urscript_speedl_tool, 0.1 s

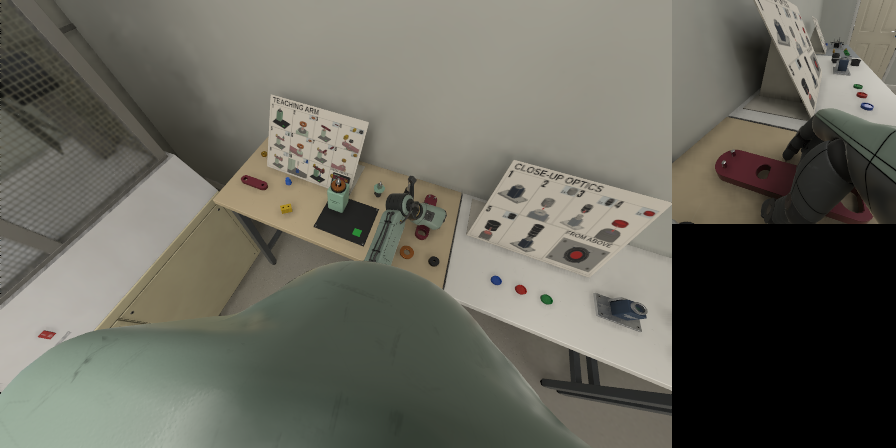R 371 765 487, 22 84 50, 92 0 -40, 40, tips 20 15 149, 20 97 150, 8 53 90, -13 48 80. Base. Head 16 60. Camera 785, 0 87 50, 100 0 0

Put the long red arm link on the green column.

speedl(in_tool([0.000, 0.000, 0.000, 0.00, 0.00, 0.00]), a=5)
rq_move(182)
set_thumb([0.000, 0.000, 0.000])
set_index([0.000, 0.000, 0.000])
set_middle([0.000, 0.000, 0.000])
set_ring([0.000, 0.000, 0.000])
set_base([0.000, 0.000, 0.00])
set_head([0.00, 0.00])
